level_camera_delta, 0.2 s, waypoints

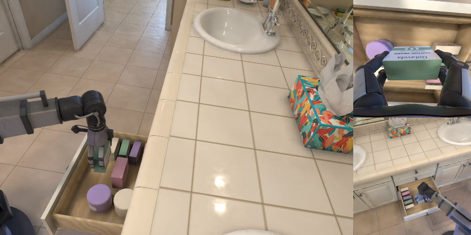R -212 777 611, 0 100 0, 3 0 100, 92, tips 18 -54 147, 18 54 147, -18 54 147, -18 -54 147. Camera 930, 7 67 74, 100 -10 0

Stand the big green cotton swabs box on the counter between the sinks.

R500493500500500500485t500514500i500476500m500478500r500522500
